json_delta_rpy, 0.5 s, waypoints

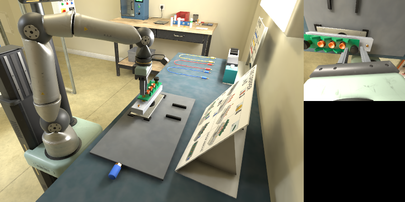R 365 217 128, 0 0 -100, 19 -98 0, 36. Camera 662 -438 529, -31 78 -54, 92 38 2

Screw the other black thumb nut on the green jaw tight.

{"arm": {"position": {"x": 0.2, "y": -0.2, "z": 0.7}, "rotation": {"roll": 0.0, "pitch": 0.0, "yaw": 9.8}, "grip": 0.12}}
